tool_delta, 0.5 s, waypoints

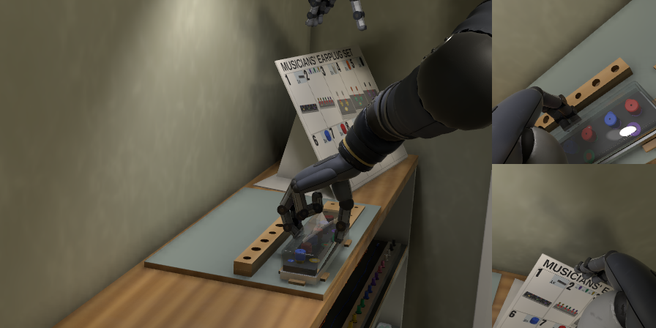R 174 101 1406, 0 100 0, -74 0 68, 96, tips 15 -12 123, 21 106 124, 4 106 125, -13 107 122, -28 104 102. L 119 392 1049, 0 100 0, 93 0 -36, 48, tips 15 -13 124, 23 -76 126, 5 -76 125, -10 -43 56, -22 -42 51. Camera 446, 1 27 96, 100 -3 0

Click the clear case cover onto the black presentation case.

R500500500 L500500502500500500485t503460488i498520496m500519494r500501500l500500500
